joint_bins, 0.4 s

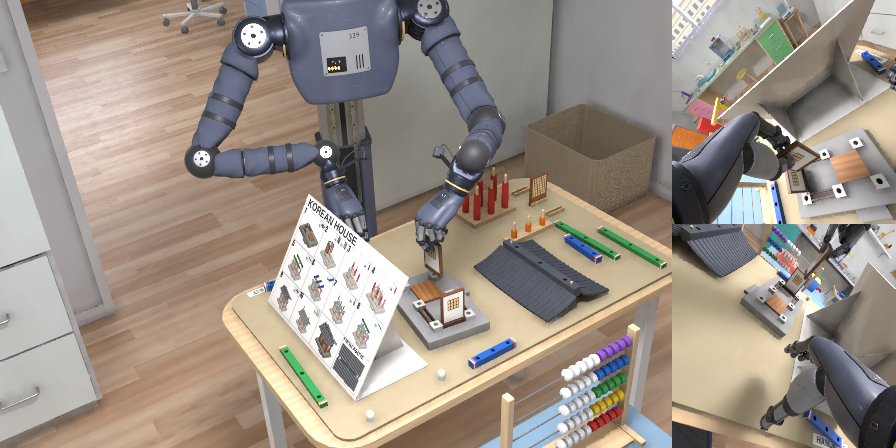R joints 32 35 -89 123 -4 -78 76, 333 -45 102, 0 0 -100, 96 29 0, 96, tips 15 -12 123, 21 106 124, 4 106 125, -13 107 122, -28 104 102. L joints 44 18 -31 76 59 -79 -41, 604 95 224, 0 0 -100, -38 92 0, 3, tips 16 -37 125, 23 -55 126, 7 -54 126, -10 -43 56, -22 -42 51. Torso joints 821. Base. Camera 2047 -252 1263, -83 8 -55, 15 98 -9

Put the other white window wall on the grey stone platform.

128 128 128 128 128 128 128 255 128 128 128 128 128 128 128 128 128 128 128 128 128 128 128 137 107 121 67 132 150 81 0 128 128 128 128 128 128 128 128 128 128 128 128 128 128 128 128 128 128 128
